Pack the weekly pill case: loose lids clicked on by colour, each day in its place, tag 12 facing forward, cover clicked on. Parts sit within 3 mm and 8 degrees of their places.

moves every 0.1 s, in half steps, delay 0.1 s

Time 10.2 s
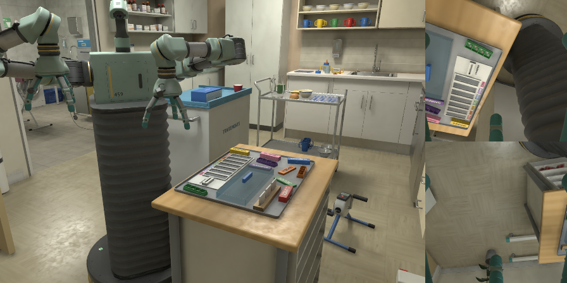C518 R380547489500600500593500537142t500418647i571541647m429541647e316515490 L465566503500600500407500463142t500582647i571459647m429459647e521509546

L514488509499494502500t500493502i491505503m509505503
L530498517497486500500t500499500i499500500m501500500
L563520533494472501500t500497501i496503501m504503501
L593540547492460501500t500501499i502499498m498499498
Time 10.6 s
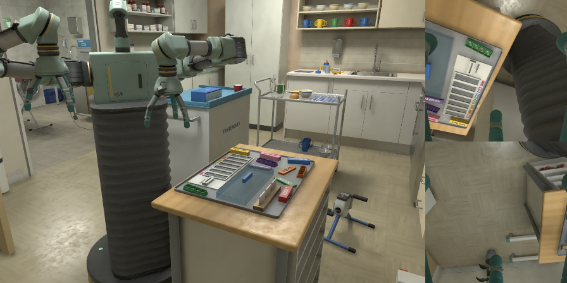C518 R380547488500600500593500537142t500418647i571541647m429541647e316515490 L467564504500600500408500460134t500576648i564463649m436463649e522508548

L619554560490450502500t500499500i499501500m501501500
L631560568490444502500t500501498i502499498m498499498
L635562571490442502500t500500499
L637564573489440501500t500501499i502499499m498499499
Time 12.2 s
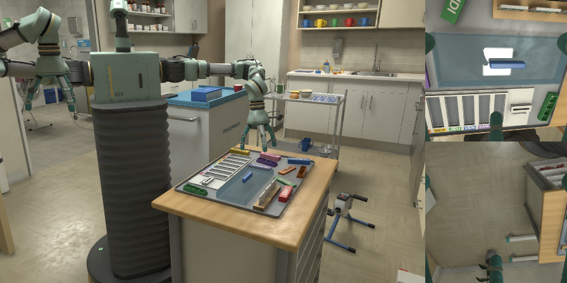C518 R381547489500600500593500537142t500418647i571541647m429541647e316515490 L554604548509597479511478403138t500577646i567462647m433462647e548534630

L637562588489440501500
L637562588489440501500
L631560589489442501500
L624558582492446501500
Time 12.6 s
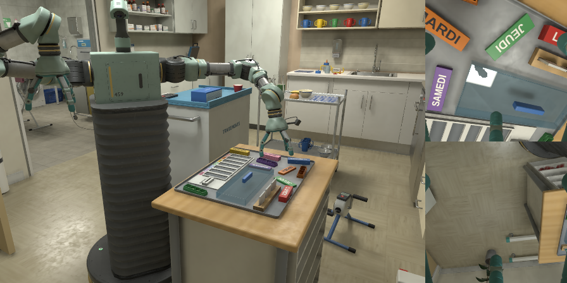C518 R381547489500600500593500537142t500418647i571541647m429541647e316515490 L577615561515596477542473414138t500577646i567462647m433462647e546534637

L598546567493456499500
L567534547496470499500
L535518526496484499500
hold
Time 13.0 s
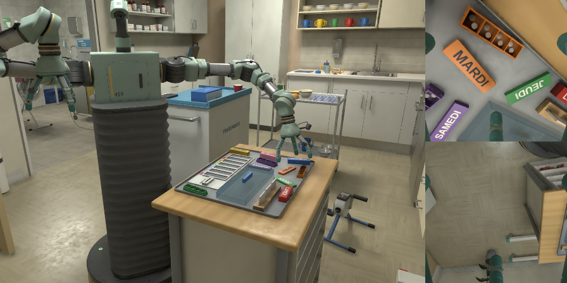C518 R381547489500600500593500537142t500418647i571541647m429541647e316515490 L596624573520595478564470429138t500577646i567462647m433462647e546535637

hold
hold
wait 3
L496494502
L496492502
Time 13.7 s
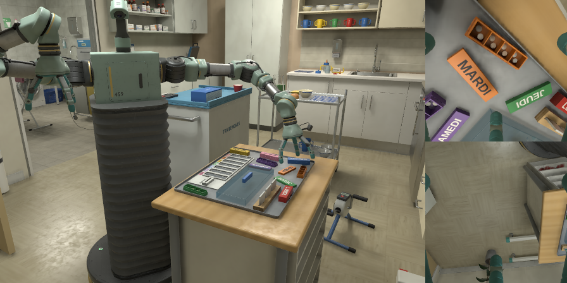C518 R381547489500600500593500537142t500418647i571541647m429541647e316515490 L598625574521595477566469431138t500577646i567462647m433462647e546536637

L496492502
hold
hold
L486508491
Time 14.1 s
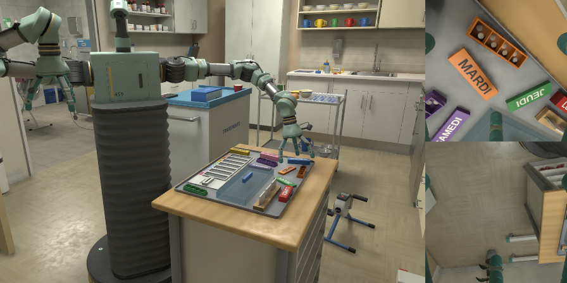C518 R381547489500600500593500537142t500418647i571541647m429541647e316515490 L597625575521595477566469431138t500577646i567462647m433462647e546535637

L478522482501498498500
L475538480
L480546484
L486550491
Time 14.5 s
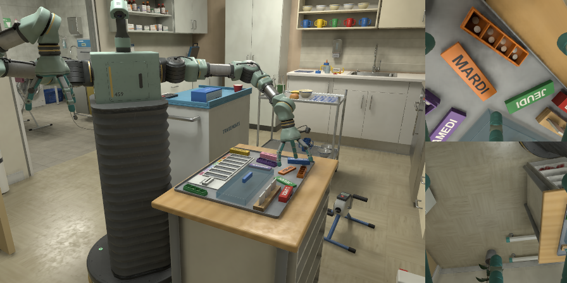C518 R381547489500600500593500537142t500418647i571541647m429541647e316515490 L595629572522595478566469432138t500577646i567462647m433462647e547536635

L493548497t500494500i496502500m504502500
L496538502i490505500m510505500
L497526500i491505500m509505500
Lt500498500i496502500m504502500
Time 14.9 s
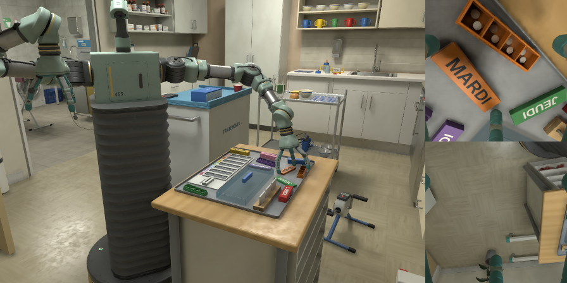C518 R381547489500600500593500537142t500418647i571541647m429541647e316515490 L594637571522595478566469432125t500572646i561465647m440465647e547539631

Lt500499500i501500500m499500500
Lt500498500
Lt500497500
Lt500499500i498501500m502501500
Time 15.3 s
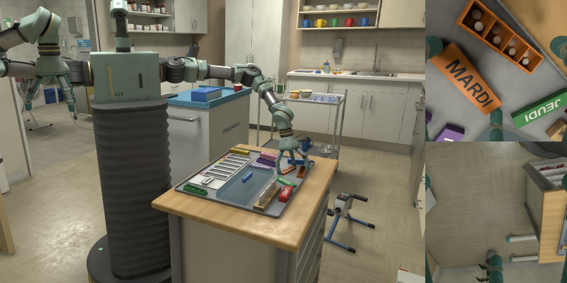C518 R381547489500600500593500537142t500418647i571541647m429541647e316515490 L594638571522595478566469432122t500569647i560466647m440466647e548540631

Lt500497501i492504501m507504501
Lt500493502i488507502m512506502
L499496502t500492502i486507502m514507502
L499484502t500494501
L499470502498498499500
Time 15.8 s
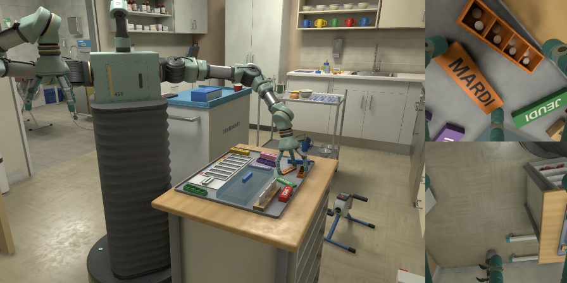C518 R381547489500600500593500537142t500418647i571541647m429541647e316515490 L594638571521595478566469432113t500562648i558470647m442469647e548540631

L506450502495490496500m513504501
L513440506492480494500
L528446510486460489500t500506498i499496499m501496499
L537464512481444485500i499495499
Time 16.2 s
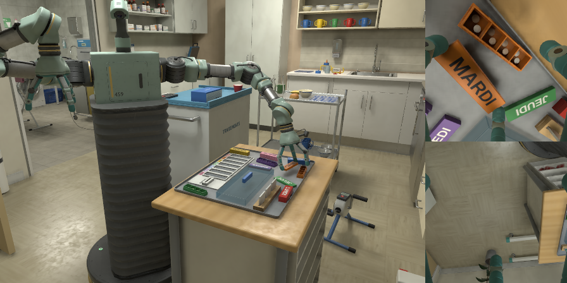C518 R381547489500600500593500537142t500418647i571541647m429541647e316515490 L595631572525594477570466437111t500560648i558471647m442471647e547538634

L537482512481444485500m501495499
L528490507483456489500i497497500m503497500
L516494505489474494500
Lm504499500
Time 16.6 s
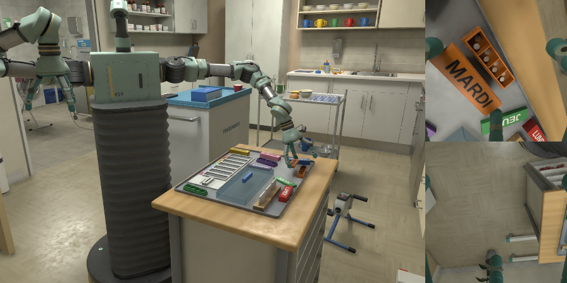C518 R381547489500600500593500537142t500418647i571541647m429541647e316515490 L602628573538590477582456463119t500566647i559465646m441465646e546537636

L500496503i496500500
Li496501500m504501500
Lm504501501
Li495502501m505502501
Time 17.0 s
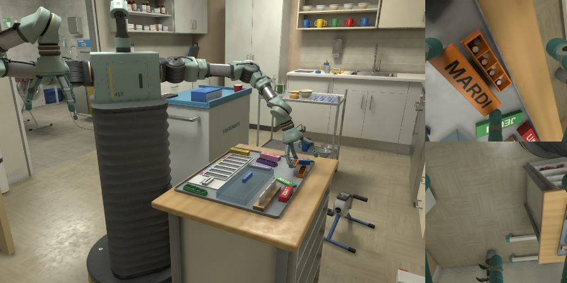C518 R381547489500600500593500537142t500418647i571541647m429541647e316515490 L602628573539589477582455466120t500566646i559465646m441465646e546536636

L505498497
L517498488500500497500i495503501m506503501
L530500478i494503501
L539502475497498497500
